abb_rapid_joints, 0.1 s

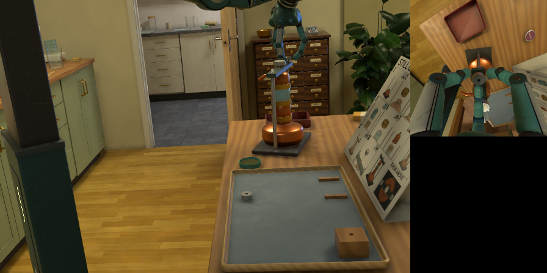R joints 12 62 41 41 -107 89, 650 -54 260, 0 0 -100, -1 -100 0, 35, tips 0 -26 153, 22 13 152, -22 13 152. Torso joints 843. Base. Camera -284 -1184 484, 46 83 -30, 86 -50 -9
MoveAbsJ [12.3,62.1,40.6,41.0,-107.0,89.3], vmax, fine, tool0;
g_MoveTo 34.9;
Set_thumb [0.0,-25.8,152.6];
Set_index [22.5,13.0,152.2];
Set_middle [-22.1,12.7,152.2];
Set_torso [842.7];
Set_base [0.0,0.0,0.0];

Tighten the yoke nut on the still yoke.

MoveAbsJ [12.1,66.8,30.2,39.4,-108.1,78.7], vmax, fine, tool0;
g_MoveTo 35.1;
Set_thumb [0.0,-25.9,152.6];
Set_index [22.8,12.6,152.1];
Set_middle [-21.9,12.3,152.2];
